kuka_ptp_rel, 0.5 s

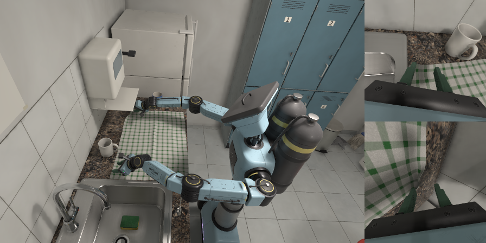R joints 89 38 -101 37 68 -34 -85, 744 -517 59, 76 -31 -57, 65 34 68, 46. L joints 93 5 -107 48 -109 35 -137, 740 19 56, 75 -24 -62, -30 -96 1, 46. Torso joints 230. Camera 453 773 1064, -5 -76 -65, -100 0 8

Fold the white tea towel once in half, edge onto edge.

R: PTP_REL {A1 5.02, A2 6.73, A3 -0.61, A4 12.99, A5 -4.45, A6 -5.68, A7 6.00}
R: GRIP(45.7)
L: PTP_REL {A1 4.24, A2 4.26, A3 -0.43, A4 9.60, A5 -2.47, A6 3.12, A7 5.75}
L: GRIP(46.1)
